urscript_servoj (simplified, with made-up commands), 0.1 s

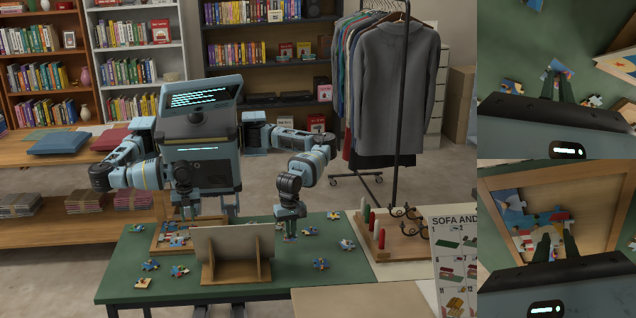R joints 117 22 -88 117 -94 92 87, 397 -38 77, 0 0 -100, -14 99 0, 26. L joints 124 59 -97 97 -90 84 -130, 536 355 67, 1 0 -100, 21 -98 0, 11. Torso joints 330. Base. Camera 1976 233 962, -93 -3 -38, -1 100 -6
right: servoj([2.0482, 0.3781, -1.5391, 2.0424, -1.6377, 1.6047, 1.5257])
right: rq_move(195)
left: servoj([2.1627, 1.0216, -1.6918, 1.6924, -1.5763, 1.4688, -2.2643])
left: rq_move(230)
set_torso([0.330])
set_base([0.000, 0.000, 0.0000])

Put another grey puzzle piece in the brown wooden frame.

right: servoj([2.0493, 0.4283, -1.5268, 2.0054, -1.6251, 1.6111, 1.6477])
left: servoj([2.2154, 0.9470, -1.7076, 1.7500, -1.5379, 1.4926, -2.1101])
left: rq_move(254)
set_base([0.000, 0.000, -0.0001])
